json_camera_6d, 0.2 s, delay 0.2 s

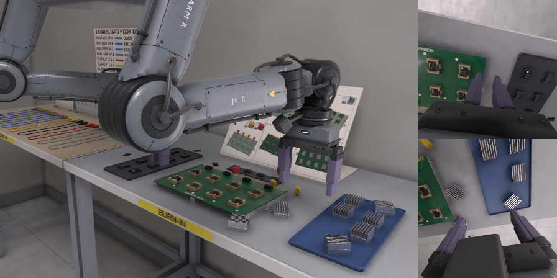R 199 86 753, -1 96 27, 74 19 -65, 94. L -138 58 1051, -1 96 27, -74 -18 65, 24. Base. Camera 403, 1 -96 -26
{"right": {"position": [0.199, 0.086, 0.753], "rotation": [0.676, -0.188, 0.712, 0.736, 0.187, -0.650], "gripper": 0.094}, "left": {"position": [-0.138, 0.058, 1.051], "rotation": [-0.672, 0.191, -0.715, -0.740, -0.185, 0.646], "gripper": 0.024}, "base": [0.000, 0.000, 0.000]}

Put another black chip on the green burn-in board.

{"right": {"position": [0.200, 0.086, 0.753], "rotation": [0.676, -0.188, 0.712, 0.736, 0.187, -0.650], "gripper": 0.094}, "left": {"position": [-0.198, 0.047, 1.094], "rotation": [-0.672, 0.193, -0.715, -0.740, -0.185, 0.646], "gripper": 0.021}, "base": [0.000, 0.000, 0.000]}
